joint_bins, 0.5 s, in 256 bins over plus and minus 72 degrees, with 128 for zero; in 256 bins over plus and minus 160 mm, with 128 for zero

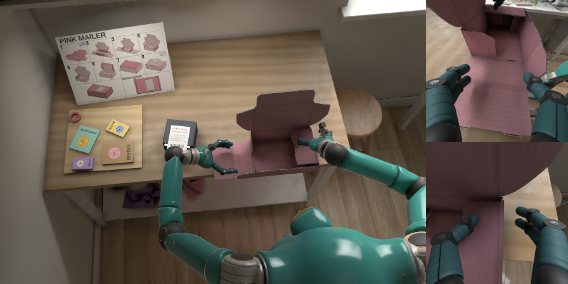R joints 49 37 -48 111 21 -83 151, 533 -102 891, 67 7 -74, 9 -100 -2, 64, tips 0 -41 146, 12 40 146, -12 40 146. L joints 34 43 -18 68 110 -78 5, 495 210 845, 8 -88 -46, -100 -10 2, 93, tips 0 56 146, 12 -55 147, -12 -55 147. Torso joints 487. Base. Camera -128 297 2286, 44 -2 -90, -9 -100 -3

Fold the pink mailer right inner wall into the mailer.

128 128 128 128 128 128 128 122 128 128 128 128 128 128 128 128 128 133 125 127 116 130 120 117 255 128 138 128 128 118 127 128 118 127 128 128 128 128
